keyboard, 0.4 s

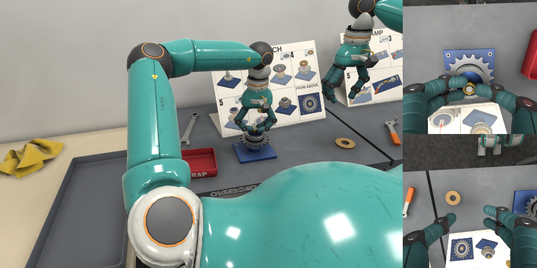R 378 322 661, 0 100 0, -99 0 -16, 43, tips 0 -31 145, 12 30 146, -12 30 146. L 139 431 668, 0 100 0, -100 0 -8, 11, tips 0 15 128, 12 -11 129, -12 -15 131. Base. Camera 515, -4 54 84, 100 7 0

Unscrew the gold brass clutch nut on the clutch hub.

L> e26 z8 thumb 0 9 2 index 0 -8 1 middle 0 -10 2
